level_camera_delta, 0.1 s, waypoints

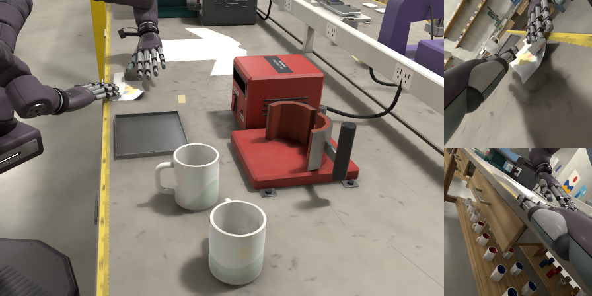R -364 548 1076, 10 90 43, 43 -43 79, 32, tips 61 118 83, 27 159 110, 4 171 116, -17 162 110, -42 137 96. L -202 500 1263, 22 93 -29, -1 30 95, 32, tips 61 -118 82, 26 -159 110, 4 -171 116, -18 -161 111, -41 -136 96. Camera 1366, 1 50 87, 100 -3 0

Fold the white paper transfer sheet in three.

R498505499498499503499i500500500m500500500r499492509l500498502 L500500500500499500499t501500500i500501500m500500500r500501501l500499499
